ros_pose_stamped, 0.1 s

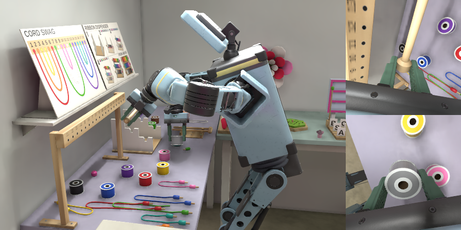R 320 90 124, -6 28 -96, 99 -7 -9, 57. L 477 328 284, 67 6 -74, -74 -4 -67, 24. Base. Camera 43 1544 685, 19 -94 -29, -98 -19 -2
right_pose: {position: {x: 0.3198, y: 0.0900, z: 0.1245}, orientation: {x: -0.728, y: -0.670, z: -0.072, w: 0.127}}
right_gripper: {position: 0.0566}
left_pose: {position: {x: 0.4773, y: 0.3280, z: 0.2836}, orientation: {x: -0.682, y: 0.637, z: -0.238, w: 0.269}}
left_gripper: {position: 0.0239}
base: {forward: 0.0000, left: 0.0000, turn_left: 0.000}

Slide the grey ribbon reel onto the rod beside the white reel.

right_pose: {position: {x: 0.3653, y: 0.0686, z: 0.1558}, orientation: {x: -0.730, y: -0.612, z: -0.150, w: 0.265}}
right_gripper: {position: 0.0472}
left_pose: {position: {x: 0.4773, y: 0.3273, z: 0.2839}, orientation: {x: -0.683, y: 0.637, z: -0.238, w: 0.268}}
left_gripper: {position: 0.0000}
base: {forward: -0.0002, left: -0.0001, turn_left: 0.000}
